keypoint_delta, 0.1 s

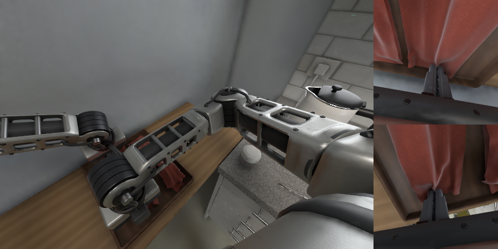R -120 426 101, -3 100 4, 76 0 65, 2. L -271 426 279, -25 93 26, -72 0 -69, 2. Base. Head -22 45. Camera 449, 0 71 71, 100 0 0

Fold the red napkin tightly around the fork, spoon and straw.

R498495499504500503497500497 L499495498503500503496500497 B500500500 E500500
